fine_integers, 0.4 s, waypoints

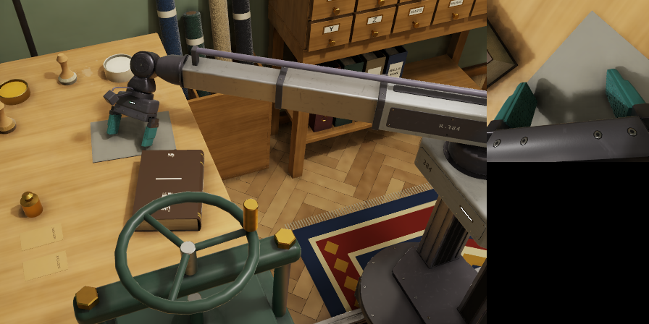R 812 -388 24, 44 43 -79, 70 -71 0, 93. Base. Camera 897 675 1024, -24 -64 -73, -94 35 0
81183,-38760,2402,-25512,-10457,-8825,9337,0,0,0

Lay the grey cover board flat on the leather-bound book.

79054,-40081,2308,-27027,-7700,-9369,9354,-28,3,-2
